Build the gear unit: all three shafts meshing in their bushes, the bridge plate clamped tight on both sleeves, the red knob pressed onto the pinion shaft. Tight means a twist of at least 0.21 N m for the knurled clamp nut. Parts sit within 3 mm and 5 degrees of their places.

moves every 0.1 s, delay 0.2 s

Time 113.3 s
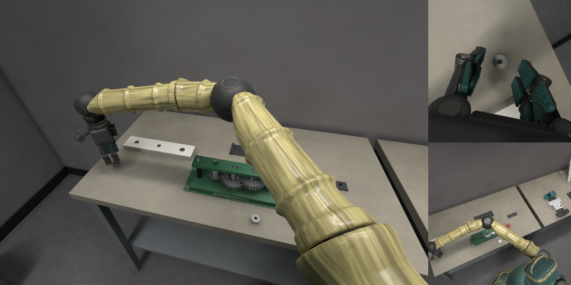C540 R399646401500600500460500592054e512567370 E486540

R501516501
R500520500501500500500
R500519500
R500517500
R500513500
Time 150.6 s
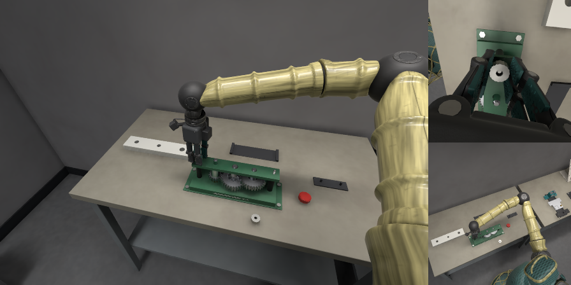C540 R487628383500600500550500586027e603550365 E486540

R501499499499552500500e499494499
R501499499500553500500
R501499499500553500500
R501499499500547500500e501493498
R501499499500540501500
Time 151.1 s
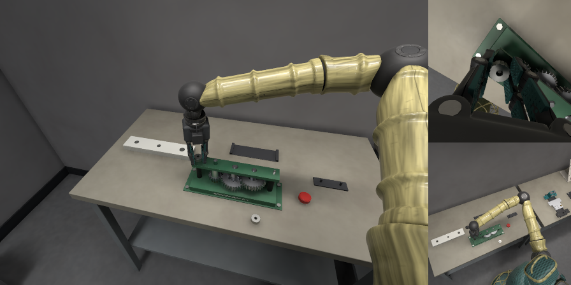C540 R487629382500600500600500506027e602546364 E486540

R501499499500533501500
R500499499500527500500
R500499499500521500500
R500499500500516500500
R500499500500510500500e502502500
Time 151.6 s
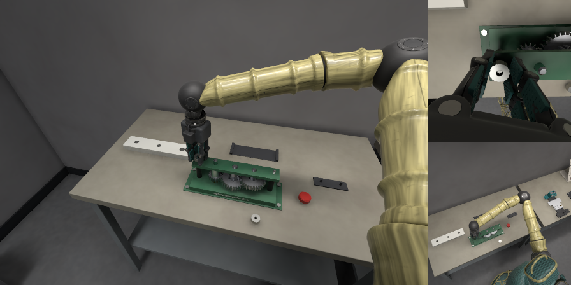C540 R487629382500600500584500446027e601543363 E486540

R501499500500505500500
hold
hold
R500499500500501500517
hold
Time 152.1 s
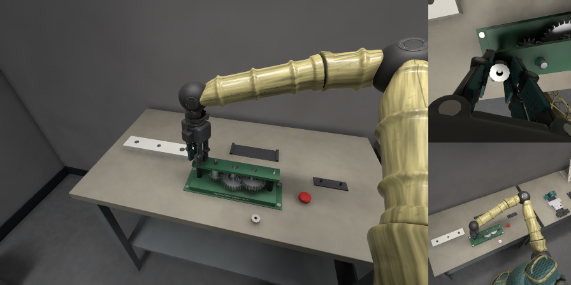C540 R487629382500600500577500437027e601543363 E486540

hold
hold
hold
hold
R500493500
R500485500
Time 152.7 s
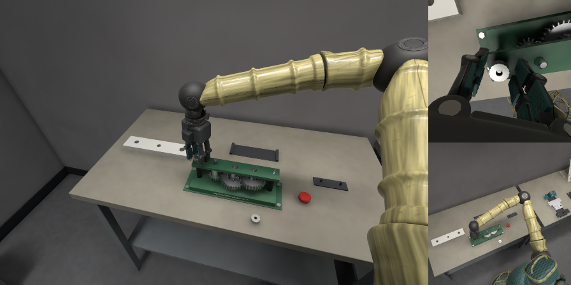C540 R487628382500600500577500436044e601543363 E486540

R500476499
R500471499
R500469500
R499472499
R499479500
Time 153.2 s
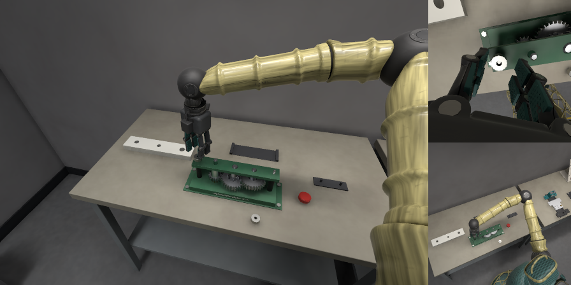C540 R487618382500600500577500436044e602538362 E486540

R499487499
R500493500
hold
hold
hold
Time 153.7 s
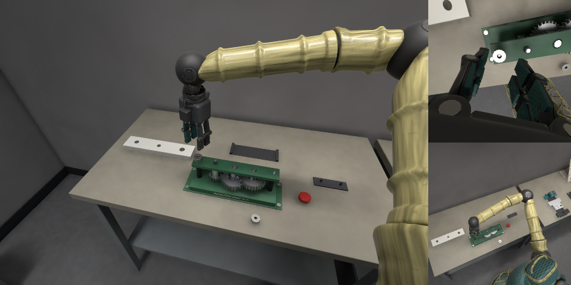C540 R487609382500600500577500436044e603534360 E486540

B496500496
B485500484
B471501472
B458501464
R502497494 B449501456
R499498497 B444501450
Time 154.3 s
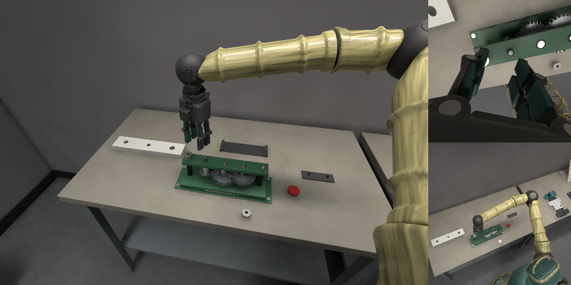C540 R487610382500600499577499436044e603534358 E486540

B445501450
B452501454
B463500464
B477499480
R496502503
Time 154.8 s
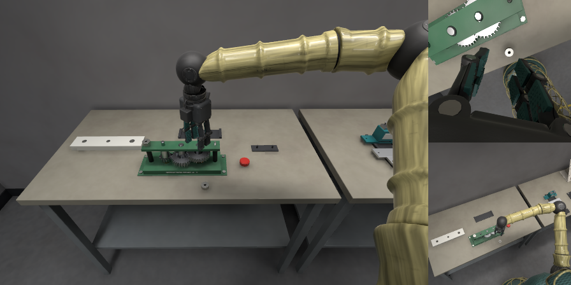C540 R487609383500600500577500436044e602534360 E486540

R496503503
hold
hold
hold
hold
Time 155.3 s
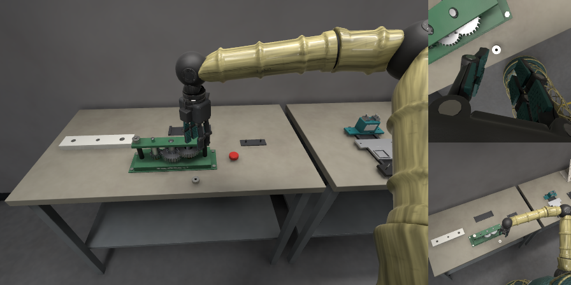C540 R487610382500600499577500436044e603534359 E486540

hold
hold
hold
hold
R499505500500493500510 B500500500
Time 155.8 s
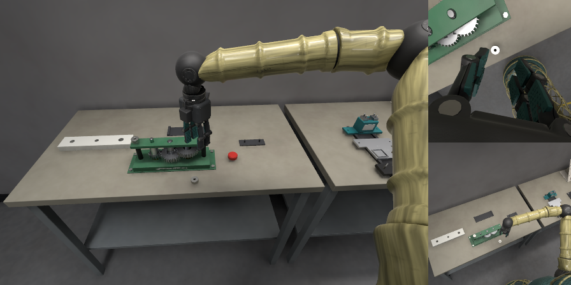C540 R487609382500600499577500436044e603534360 E486540

R499510499500486500500
R498513499500483500500
R498513499500482500500
R498513499500481500500
R498513499500481500500
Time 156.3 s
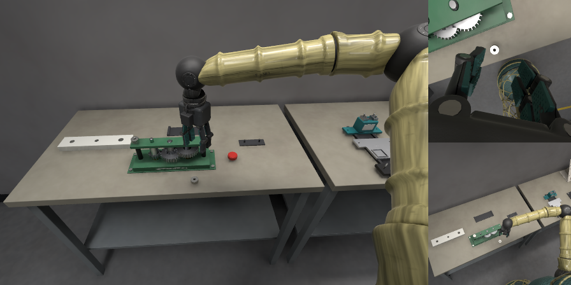C540 R487613382500600499586500450054e602536361 E486540

R498512499500481500500
R498513499500481500500e500511504
R498513499500482500500e499512504
R499513499501482500500e499509503
R499512499501481500500e499509503
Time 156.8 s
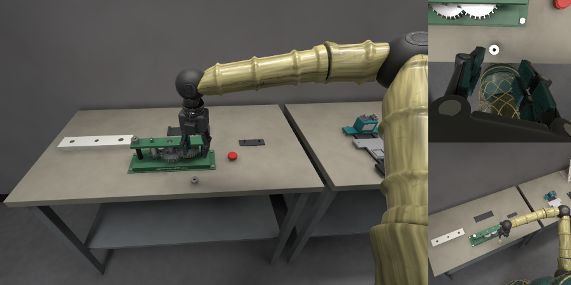C540 R486620382500600499599500483054e601541363 E486540

R498512499500481500500e498511504
R498513499500481500500
R498513499500481500500
R498513499500482500500
R498512499500482500500
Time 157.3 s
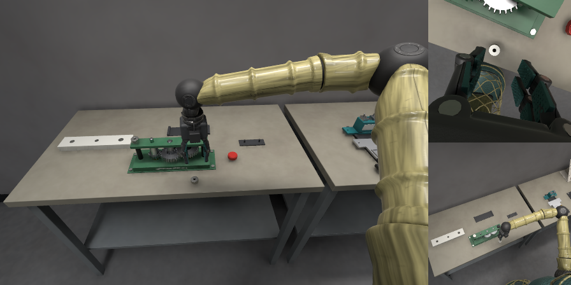C540 R485627381500600500598500518054e601546365 E486540

R498513499500481500500
R498513499500481500500
R499513499500481500500
R499513500500482500500
R498514500500482500500
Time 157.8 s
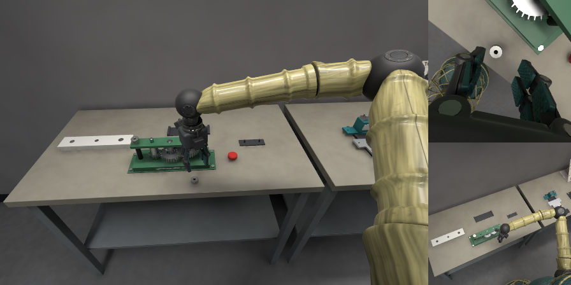C540 R484634381500600500586500551054e599550366 E486540

R498514499500481500500e499511503
R499513499501481500500e501510502
R499512499501482500500e499509502
R499511499500484500500
R499509499500487500500
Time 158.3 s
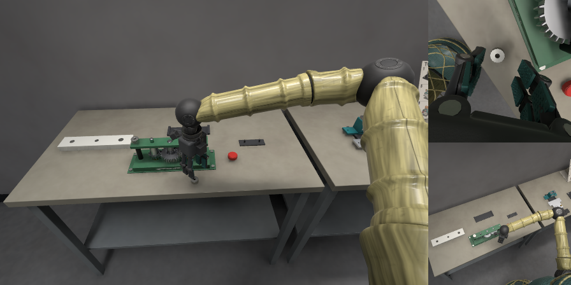C540 R484642381500600500563500578054e598555367 E486540

R499505500500493500500
hold
hold
R500500500500500500500
hold
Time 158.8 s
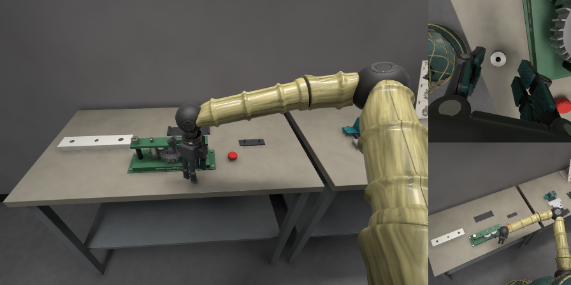C540 R483645381500600500547500588054e598557368 E486540

R500501499
R498507499
R497514498
R497519498
R497520499
R498517500
R499513499
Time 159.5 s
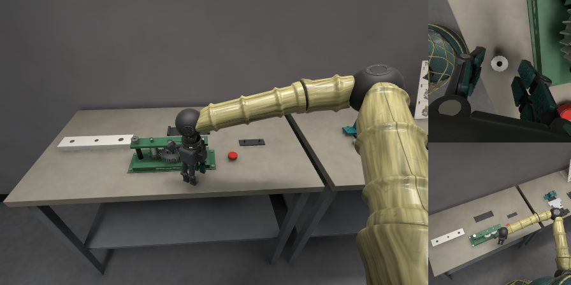C540 R483651380500600500547500588054e596559369 E486540

R500507499
hold
hold
hold
hold
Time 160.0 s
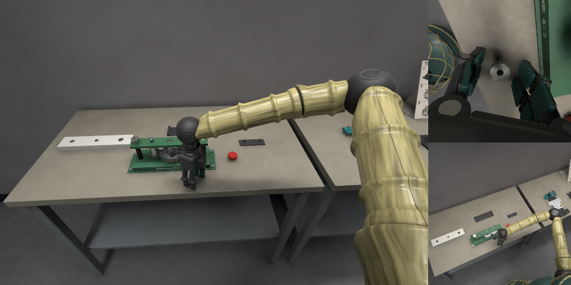C540 R482656380500600500547500588054e595562370 E486540

R500500500500500500460
R500500500500500500460
R500500500500500500460
R499500500500500500467
R499498499
R500490500
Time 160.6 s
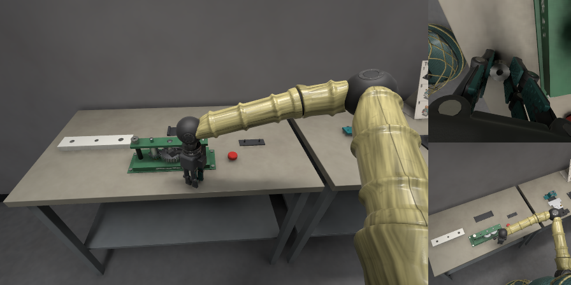C540 R482657380500600500547500588027e595562370 E486540

R501480501500498500500
R501471505500492500500e507489496
R502466510500486500500e506490496
R503465513500482500500
R504466513500481499500
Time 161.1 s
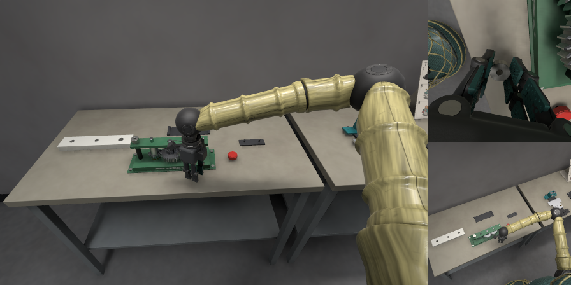C540 R483647382500600500540500592027e597558369 E486540

R504466514500482499500
R505466516500482500500
R505469518500482500500
R506470520500482499500
R506472522500481499500
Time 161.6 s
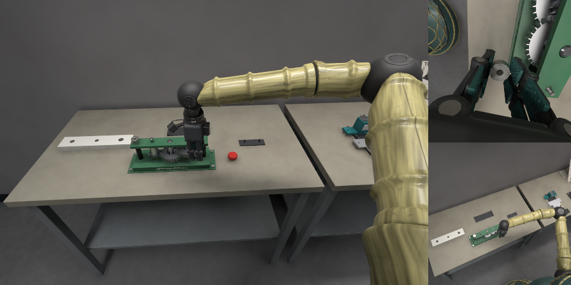C540 R485629390500600500506500600027e600552366 E486540

R506474524500481500500
R507478526501482500500e502499499
R508483527501482499500
R508495527500483499500
R507505526500484500500
